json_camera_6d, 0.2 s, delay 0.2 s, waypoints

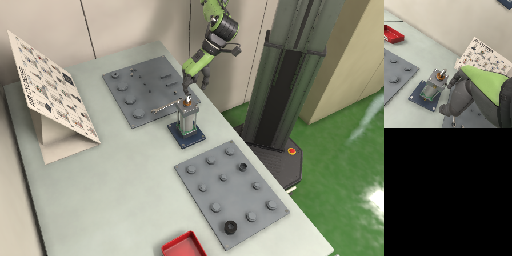R 13 -134 1045, 0 67 74, -90 33 -30, 29, tips 15 18 125, 15 81 126, 7 43 73, -10 41 65. Base. Camera 881, 3 -64 -77
{"arm": {"position": [0.013, -0.134, 1.045], "rotation": [0.442, 0.665, -0.602, -0.897, 0.328, -0.296], "gripper": 0.029, "thumb": [0.015, 0.018, 0.125], "index": [0.015, 0.081, 0.126], "middle": [0.007, 0.043, 0.073], "ring": [-0.010, 0.041, 0.065]}, "base": [0.000, 0.000, 0.000]}

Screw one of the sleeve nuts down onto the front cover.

{"arm": {"position": [0.037, -0.141, 1.049], "rotation": [0.356, 0.627, -0.693, -0.932, 0.291, -0.216], "gripper": 0.051, "thumb": [0.015, 0.002, 0.125], "index": [0.015, 0.092, 0.126], "middle": [0.007, 0.044, 0.074], "ring": [-0.010, 0.041, 0.065]}, "base": [0.000, 0.000, -0.001]}
